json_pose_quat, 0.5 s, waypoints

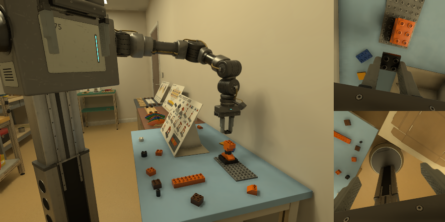R 363 -132 486, 0 0 -100, 0 -100 0, 110. L 532 452 143, 0 0 -100, -70 -72 0, 31. Camera 739 -378 439, -53 81 -23, 84 54 -3
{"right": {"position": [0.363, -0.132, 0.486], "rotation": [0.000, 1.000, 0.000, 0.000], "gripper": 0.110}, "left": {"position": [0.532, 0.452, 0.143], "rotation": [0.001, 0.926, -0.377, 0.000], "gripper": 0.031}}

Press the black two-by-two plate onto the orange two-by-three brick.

{"right": {"position": [0.363, -0.132, 0.487]}, "left": {"position": [0.563, 0.402, 0.157], "rotation": [0.002, 0.925, -0.381, 0.001], "gripper": 0.020}}
